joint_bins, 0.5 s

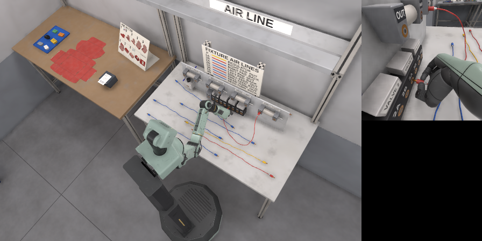R joints -28 25 83 -37 -88 119, 716 191 46, 54 24 -81, 16 -97 -18, 1, tips 23 41 129, 25 67 131, 8 54 75, -14 52 68. Torso joints 698. Base. Camera -129 -599 1925, 24 46 -86, 73 -67 -15

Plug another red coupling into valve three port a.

129 131 123 128 130 129 1 128 128 128 128 128 128 128 128 128 128 128 128 128 128 128 128
